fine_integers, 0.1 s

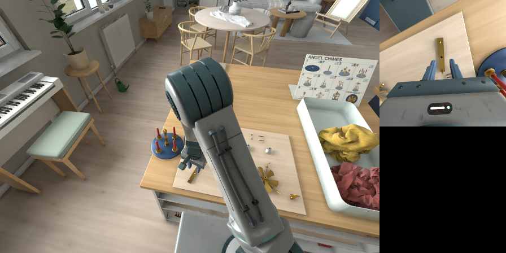R 386 210 61, -1 0 -100, 34 94 0, 34. Base. Head 10 48. Camera 1 164 782, 66 12 -74, 17 -99 0
38609,20980,6136,-5384,-30903,38,3421,0,0,0,1734,8386

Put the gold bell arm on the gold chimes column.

38320,20688,5915,-5818,-30827,45,3421,0,3,0,1731,8386
